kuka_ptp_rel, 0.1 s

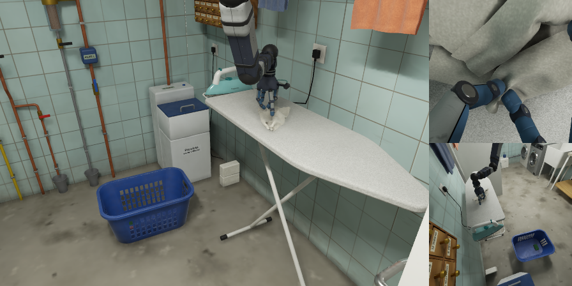R joints -27 25 77 -1 -102 -121, 393 201 910, 0 0 -100, -85 52 0, 0, tips 0 -4 147, 91 0 145, 0 12 146, -89 0 145. Torso joints 667. Base. Camera -662 -754 1466, 54 70 -47, 79 -62 -2

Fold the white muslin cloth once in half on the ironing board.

PTP_REL {A1 -0.58, A2 -0.05, A3 1.92, A4 0.10, A5 -1.88, A6 0.47}
GRIP(0.0)
